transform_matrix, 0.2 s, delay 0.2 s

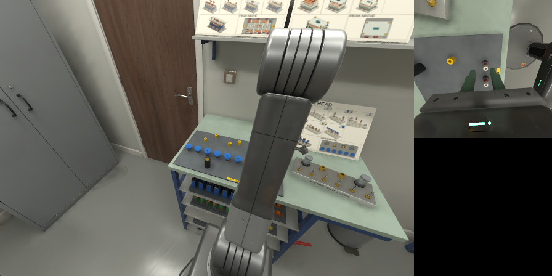R 449 -79 982, 0 0 -100, -100 -6 0, 34. Base. Camera -89 31 1533, 73 28 -63, 36 -93 0
matrix: 0.059 -0.998 0.001 0.449 -0.998 -0.059 -0.002 -0.079 0.002 -0.001 -1.000 0.982; gripper: 0.034
base: 0.000 0.000 0.000

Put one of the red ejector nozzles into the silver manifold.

matrix: 0.108 -0.994 -0.002 0.443 -0.994 -0.108 0.004 -0.072 -0.004 0.002 -1.000 0.959
